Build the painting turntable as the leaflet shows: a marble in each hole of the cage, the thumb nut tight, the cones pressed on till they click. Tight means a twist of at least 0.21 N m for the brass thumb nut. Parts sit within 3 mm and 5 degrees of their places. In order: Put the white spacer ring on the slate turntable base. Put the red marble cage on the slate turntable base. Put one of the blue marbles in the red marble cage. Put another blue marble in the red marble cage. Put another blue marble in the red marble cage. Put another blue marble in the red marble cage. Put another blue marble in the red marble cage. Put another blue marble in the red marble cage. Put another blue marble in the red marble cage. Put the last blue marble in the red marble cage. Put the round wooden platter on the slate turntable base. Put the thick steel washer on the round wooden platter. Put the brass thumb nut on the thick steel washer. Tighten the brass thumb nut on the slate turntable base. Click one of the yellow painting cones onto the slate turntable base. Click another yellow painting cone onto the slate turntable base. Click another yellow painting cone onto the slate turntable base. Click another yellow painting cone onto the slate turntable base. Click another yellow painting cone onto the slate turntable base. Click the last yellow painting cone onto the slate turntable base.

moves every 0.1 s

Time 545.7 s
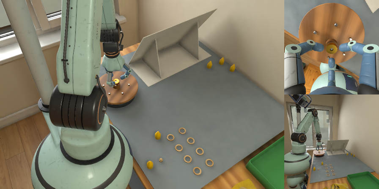C549 R465684431500600500570500428041t500471632i524515632m475515633e464542397

R500497500500483500500
R499497500500483500500
R499497500500483500500
R500497500500483500500
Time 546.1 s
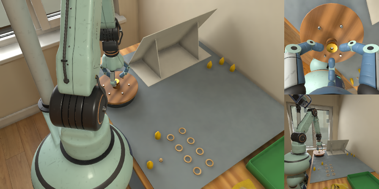C549 R464683431500600500586500449041t500471632i524515632m475515633e464541396

R500496500500484500500
R500497500500487500500
R499498500500491500500
R499499500500495500500
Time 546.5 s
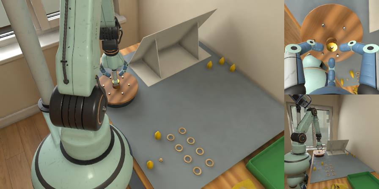C549 R464682431500600500593500465041t500471632i524515632m475515633e464540395

R500500500
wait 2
Rt500500501i501500501
Rt500494506i506503506m494503506
Rt500481513i520511514m480511514
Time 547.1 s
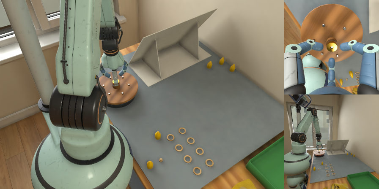C549 R464682431500600500594500465049t500467636i528516636m472516637e464540395

Rt500460514i531518514m469518514
Rt500459508i535520508m465520508
Rt500471501
Rt500484498i516509498m484509498
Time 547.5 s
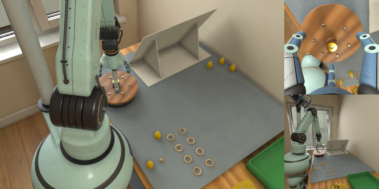C549 R464682431500600500594500465136t500423648i565538648m435538648e464540395

hold
hold
hold
R500500500500499500500t500512501i491495500m509495500
R500500500500498500500t500514500i490494500m510494500
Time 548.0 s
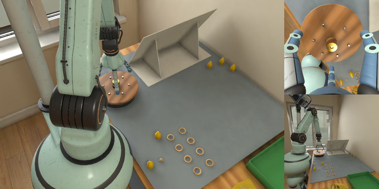C549 R464682431500600500594500466142t500421647i568539647m432539647e464540395

Ri491495499m509495499
Rt500506499i491495499m508495499
Rt500505500i490494500m509495500
Rt500505500i490494500m510494500
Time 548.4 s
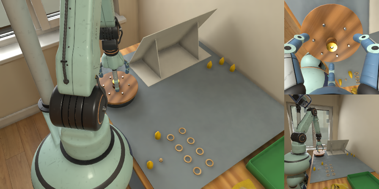C549 R464682431500600500594500467113t500434647i555532647m444532647e464540395

Rt500506500i489494500m510494500
Rt500507500i490494500m510494500
Rt500508500i490494500m510494500
Rt500508500i490494500m510494500
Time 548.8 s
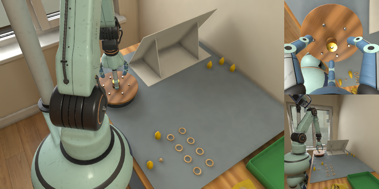C549 R464682431500600500594500467092t500441647i544525647m455526647e464540395

R500500500500501500500t500508500i490494500m510494500
R500500500500502500500t500509500i490494500m511494500
Rt500509500i490494500m511494500
Rt500512500i495498500m509495500
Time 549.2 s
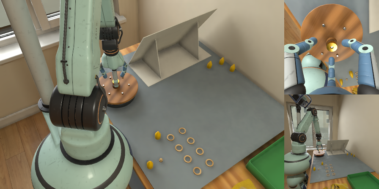C549 R464682431500600500594500465062t500453647i531517647m469518647e464540395

Rt500512500i495498500m505497500
Rt500512500i497498500m503498500
Rt500503499i496497499m504497499
Rt500510497i485491495m514492495
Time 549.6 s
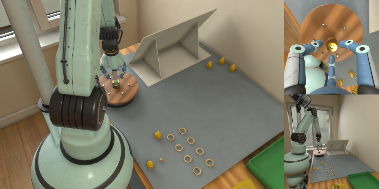C549 R464682431500600500594500465045t500467647i526515646m475514647e464540395

Rt500504499i496498499m504498499
Rt500512497i489494495m511494495
Rt500499502i507504503m492505503
Rt500498502m492505503
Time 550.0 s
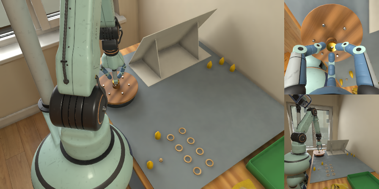C549 R464682431500600500594500465026t500475645i517510643m484509644e464540395

hold
Ri504502501
hold
hold
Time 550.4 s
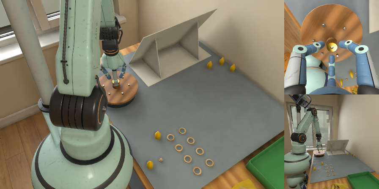C549 R464682431500600500594500465042t500471647i525514647m475514647e464540395

R500504500
R501508499
R501510499
R500509499
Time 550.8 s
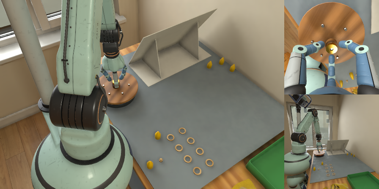C549 R465685431500600500594500465042t500471647i525514647m475514647e464542397

R500506499
hold
hold
Rt500505500i495497500m505497500
hold
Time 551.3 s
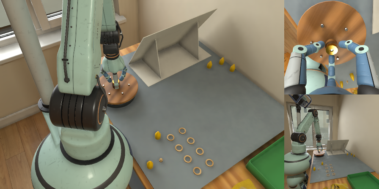C549 R465686431500600500594500465042t500472647i525514647m475514647e464543399

Rt500505500i495497500m505497500
Rt500505500i495497500m505497500
Rt500505500i495497500m505497500
Rt500503500i499499500m505497500
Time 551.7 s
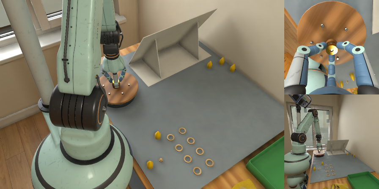C549 R465686431500600500594500465028t500478647i519511648m482511647e464543398

Rt500505498i493496497m507496497
Rt500515493i480489489m518489489
Rt500519490i475486485m523487485
hold
R500500500500501500500
R500500500500507500500
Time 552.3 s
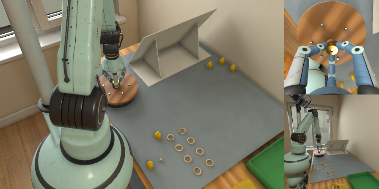C549 R464686431500600500593500463024t500480646i518510647m484510647e464543399

R500500500500512500500m521487486
R500500500500514500500t500519490i475487484m522485485
R500500500500515500500t500521489i471486482m524483483
R500499501500516500500t500524487i467486479m526481480
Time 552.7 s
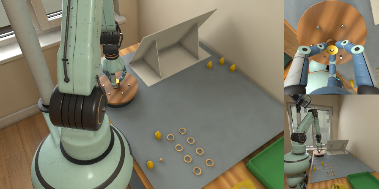C549 R464687431500600500583500445024t500480646i520507647m486512646e464543399

R500499501500516500500t500525486i465486477m526479479
R500499501500516500500i464488477m524478479
R501499501500514500500i464489477m523476479
R501499500500509500500
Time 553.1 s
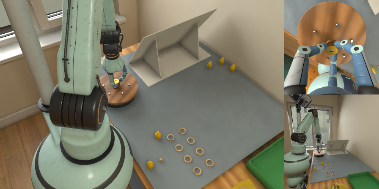C549 R465687431500600500570500429024t500481646i519505646m487515646e464543399

Ri465492478m523472478
Ri465494478
Rm523471478
R499499499500502500500t501524486i464495478m522470478
R499499499500507500500
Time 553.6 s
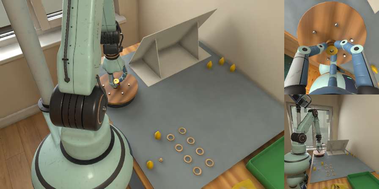C549 R465687431500600500568500427024t500481646i519505646m487515646e464543399

R500499499500513500500t501524486i463496478m521468477
R499499499500516500500
R499499499500516500500t501524486i463498478m521467477
R500499500500517500500
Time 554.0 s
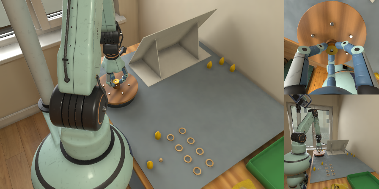C549 R464686431500600500551500414023t500480646i518510646m483508646e464543399

R500500500500516500500t501524487i463493478m524474478
R500500500500510500500
Rt501525486i466490478m525476478
hold
R500500500500502500500
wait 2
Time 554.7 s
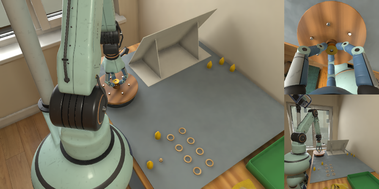C549 R464687431500600500541500409024t500480646i517511646m483508646e464543399

Rt501519490i475489485m522484485
Rt500507497i490497496m507493496
Rt500499500i500501500m499500500
Rt500497500i501502500m497500500
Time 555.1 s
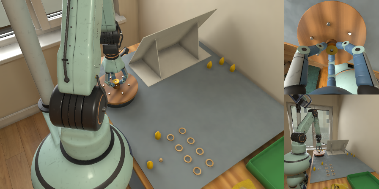C549 R464686431500600500541500409026t500479646i519510647m483510647e464543399

Rt500495500i503503500m495501500
R500500500t500493500i505504500m492503500
Rt500495500m494504500
Rt500498500m497503500
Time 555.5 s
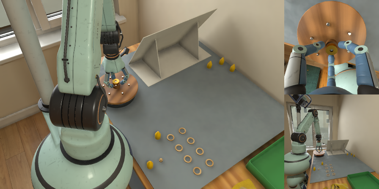C549 R464686431500600500540500408041t500471646i524514647m475513647e464543399

hold
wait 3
R502487499
R507476497500498499500
R523482492501495499500
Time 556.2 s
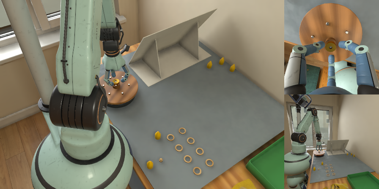C549 R466681430500600500541500409041t500472646i525515647m475514647e464539394

R540494488502493499500i498499499m501500499
R549501489502492498500i500499500m501500500
R551503491502490497500
R552504495503489497500
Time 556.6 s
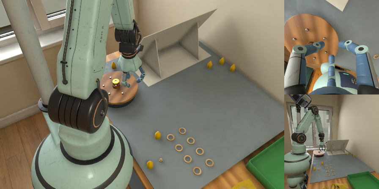C549 R485680425502600504552502415040t500472646i524514647m476514646e474538388

R552504498503489496500i499500500
R551503503502488496500t500504499i494497498m505497498
R552502507502488496500t500499500i499500500m501500500
R552503510503488495500t500500501
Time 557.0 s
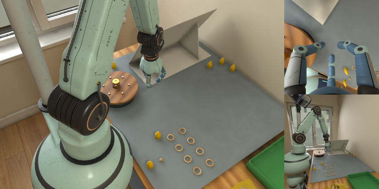C549 R505681426505600508565503424036t500473646i522512646m478513646e485541387

R551503512503487495500t500499501i501501501m499501501
R550503514503487495500t500504499i495497499m504497499
R548504515503487495500t500501500i501500500m499500500
R548503516502487494500i501501500m499500500
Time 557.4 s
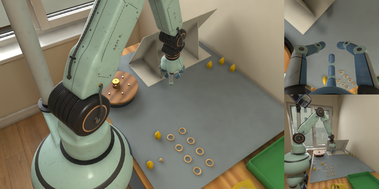C549 R530683431510599514580501440033t500474646i521512646m479512646e495547388

R547502517502487494500t500500501i502501501
R546503519503487494500
R547504521503487494500t500502500i499499500m501500500
R546503521502487494500t500500499i499500500
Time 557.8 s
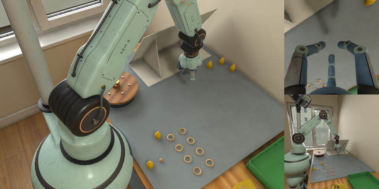C549 R548684438514597519589496454036t500474647i523513647m477513646e504555390

R546502520502487494500
R546502520502488493500m500500501
R545502520502488493500
R545502521502489494500
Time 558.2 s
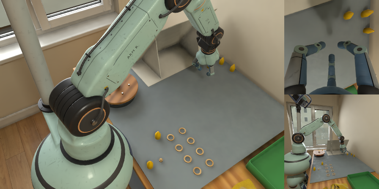C549 R571685448519595525596488475036t500474646i522513647m478513647e512565392

R546501521502489494500
R546502521501490494500
R547503521501490494500
R548504523501491494500
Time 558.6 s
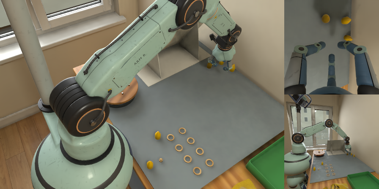C549 R592686457522593529598481490036t500474646i522513647m478513647e521579395

R547505523501492494500
R536509518501494496500
R524510513501495497500
R512507507
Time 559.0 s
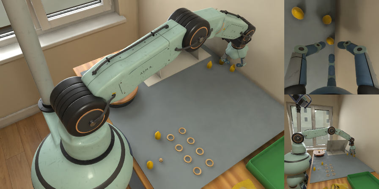C549 R607689464523592531597476499036t500474646i522513647m478513647e528600397

hold
hold
hold
R501510503
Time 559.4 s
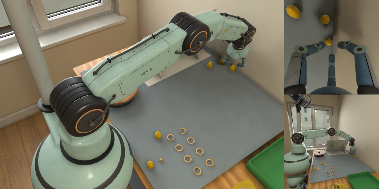C549 R609690465524592532597474500036t500474646i522513647m478513647e528602397

R502520504501500499500
R503525504
R503522504
R502519503
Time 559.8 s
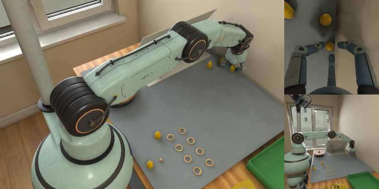C549 R610699466525591533596474500036t500474646i522513647m478513647e529611398

R501514502
R501507501
hold
R500500500t500500501
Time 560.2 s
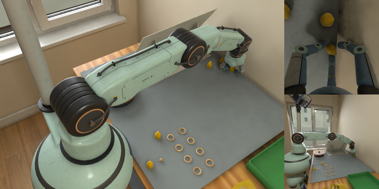C549 R611703467525591533596474500035t500474646i522513647m478513647e529616398

Rt500504501i495497500m505497500
hold
Rt500505500i495497500m505497500
Rt500506500i495497500m506497500
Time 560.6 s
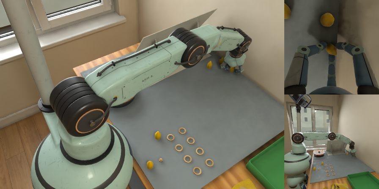C549 R611703467525591533596473500026t500478647i517510647m482510647e529616398

Rt500506500i495497500m505497500
Rt500501499i498499499m502498499
Rt500510495i487492492m513492492
R500501500t500519489i476486483m524485483
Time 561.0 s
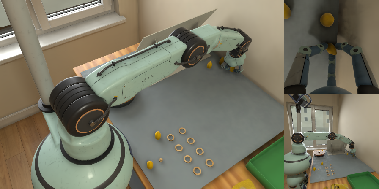C549 R611703467525591533596473500021t500481647i515509647m485509647e529616398

Rt500526485i470482477m531482476
hold
R500499500
R500493499t500524486
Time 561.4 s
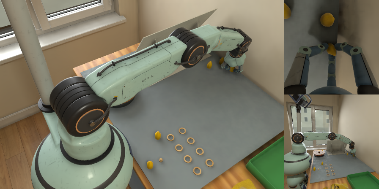C549 R611703467525591533596473500018t500482646i514509646m486508646e529616398

R499486498
R498482497
R498482498
R499489499
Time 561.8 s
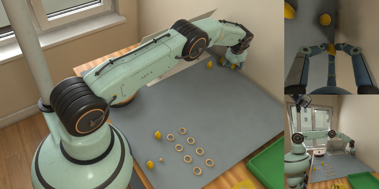C549 R610696466525591533596473500018t500482646i514509646m486508646e528607398

hold
hold
B499500500
B491495500
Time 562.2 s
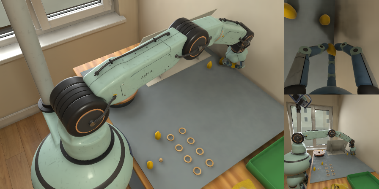C549 R610695466525591533596473500018t500482646i514509646m486508646e528607398

B479487499
B469481499
B467480499
B475486499
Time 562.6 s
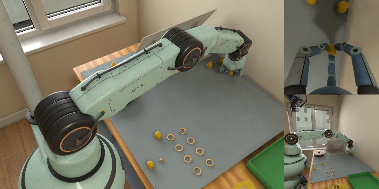C549 R604695453525591533596473500018t500482646i514509646m486508646e522607386

B489494499
hold
hold
hold
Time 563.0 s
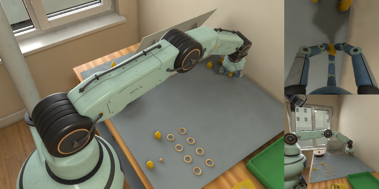C549 R603695451525591533596474500018t500482646i514509646m486508646e521607383

hold
hold
hold
Ri472482479
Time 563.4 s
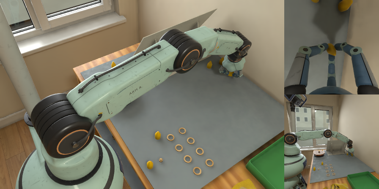C549 R603695451525591533596473500018t500482646i514509646m486508646e521607383

hold
hold
R488490496
R475481491
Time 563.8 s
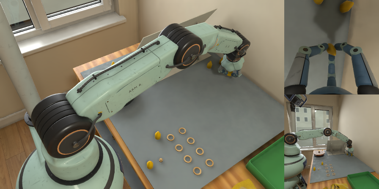C549 R599692450525591533596473500018t500482646i514508646m486508646e520602383

R463477487
R455481483499500501500
R452483481
R451484481499500502500
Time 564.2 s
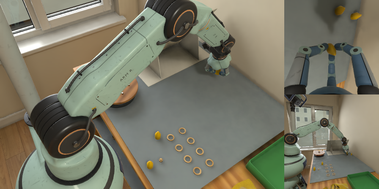C549 R580684443525591533596473499018t500482646i514508646m486508646e511576380

R452486482
R451487482
R449488483
R449488484498500502500
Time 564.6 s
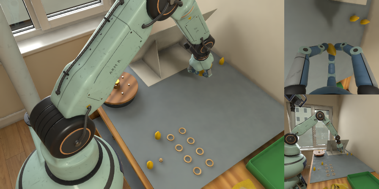C549 R558678436525591532597474499018t500482646i514508646m486508646e500559376

R448489486
R449490488
R448491491499500502500
R449492494
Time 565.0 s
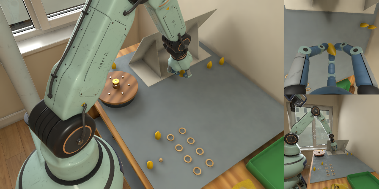C549 R535674431523592531597476500018t500482646i514508646m486508646e488547373

R449494497
R448494499499499501500
R450496501499499502500
R450499503
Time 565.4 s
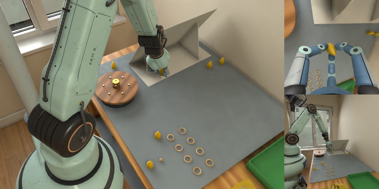C549 R515672431522593531597477501018t500482646i514508646m486508646e477541371

R451503506499501501500
R449505508
R449508511
R450511514500500501500
